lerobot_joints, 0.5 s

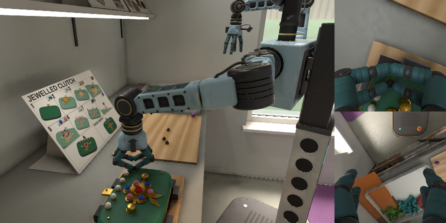R joints -1 140 24 114 -36 85 123, 365 -249 327, 0 0 -100, 0 100 0, 112, tips 19 -66 131, 19 66 131, -19 66 131, -19 -66 131. L joints 82 112 -96 98 -84 73 -147, 293 587 53, 8 -7 -99, -67 -75 -1, 0, tips 19 6 108, 19 -6 108, -19 -11 110, -19 11 110. Torso joints 627. Base. Camera -167 1001 476, 58 -73 -36, -78 -62 0
{"right_j1.pos": -0.9, "right_j2.pos": 140.5, "right_j3.pos": 23.8, "right_j4.pos": 114.2, "right_j5.pos": -36.2, "right_j6.pos": 84.5, "right_j7.pos": 123.2, "right_grip.pos": 100, "right_thumb_x.pos": 18.6, "right_thumb_y.pos": -65.8, "right_thumb_z.pos": 131.2, "right_index_x.pos": 18.6, "right_index_y.pos": 65.7, "right_index_z.pos": 131.2, "right_middle_x.pos": -18.6, "right_middle_y.pos": 65.7, "right_middle_z.pos": 131.2, "right_ring_x.pos": -18.6, "right_ring_y.pos": -65.7, "right_ring_z.pos": 131.2, "left_j1.pos": 81.6, "left_j2.pos": 111.7, "left_j3.pos": -95.6, "left_j4.pos": 97.7, "left_j5.pos": -83.6, "left_j6.pos": 72.8, "left_j7.pos": -147.5, "left_grip.pos": 0, "left_thumb_x.pos": 18.6, "left_thumb_y.pos": 5.9, "left_thumb_z.pos": 107.8, "left_index_x.pos": 18.6, "left_index_y.pos": -6.0, "left_index_z.pos": 107.6, "left_middle_x.pos": -18.6, "left_middle_y.pos": -10.9, "left_middle_z.pos": 110.1, "left_ring_x.pos": -18.6, "left_ring_y.pos": 10.7, "left_ring_z.pos": 109.9, "t1.pos": 627.2, "forward.pos": 0.0, "left.pos": 0.0, "turn_left.pos": 0.0}

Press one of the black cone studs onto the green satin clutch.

{"right_j1.pos": -1.0, "right_j2.pos": 140.5, "right_j3.pos": 23.8, "right_j4.pos": 114.1, "right_j5.pos": -36.2, "right_j6.pos": 84.6, "right_j7.pos": 123.1, "right_grip.pos": 100, "right_thumb_x.pos": 18.6, "right_thumb_y.pos": -65.8, "right_thumb_z.pos": 131.2, "right_index_x.pos": 18.6, "right_index_y.pos": 65.7, "right_index_z.pos": 131.2, "right_middle_x.pos": -18.6, "right_middle_y.pos": 65.7, "right_middle_z.pos": 131.2, "right_ring_x.pos": -18.6, "right_ring_y.pos": -65.7, "right_ring_z.pos": 131.2, "left_j1.pos": 81.6, "left_j2.pos": 111.7, "left_j3.pos": -95.8, "left_j4.pos": 97.6, "left_j5.pos": -83.6, "left_j6.pos": 72.6, "left_j7.pos": -147.5, "left_grip.pos": 19, "left_thumb_x.pos": 18.6, "left_thumb_y.pos": 19.2, "left_thumb_z.pos": 108.8, "left_index_x.pos": 18.6, "left_index_y.pos": -18.8, "left_index_z.pos": 109.5, "left_middle_x.pos": -18.6, "left_middle_y.pos": -18.9, "left_middle_z.pos": 109.3, "left_ring_x.pos": -18.6, "left_ring_y.pos": 20.9, "left_ring_z.pos": 109.1, "t1.pos": 627.0, "forward.pos": -0.1, "left.pos": 0.1, "turn_left.pos": 0.0}
